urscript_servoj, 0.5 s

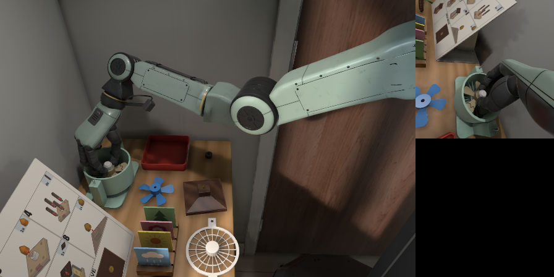R joints 24 48 50 35 -85 -70, 765 -165 834, 0 0 -100, 68 73 0, 17, tips 19 36 149, 31 72 151, 9 71 151, -13 49 79. Torso joints 581. Base. Camera 468 411 1426, 3 -76 -65, -100 -4 0
servoj([0.4106, 0.8420, 0.8696, 0.6053, -1.4833, -1.2151])
rq_move(218)
set_thumb([0.019, 0.036, 0.149])
set_index([0.031, 0.072, 0.151])
set_middle([0.009, 0.071, 0.151])
set_ring([-0.013, 0.049, 0.079])
set_torso([0.581])
set_base([0.000, 0.000, 0.0000])

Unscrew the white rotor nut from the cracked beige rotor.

servoj([0.4096, 0.8156, 0.9228, 0.5909, -1.4757, -1.1558])
rq_move(255)
set_thumb([0.021, 0.060, 0.142])
set_index([0.029, 0.063, 0.147])
set_middle([0.007, 0.062, 0.146])
set_ring([-0.013, 0.049, 0.074])
set_base([0.000, 0.000, 0.0005])
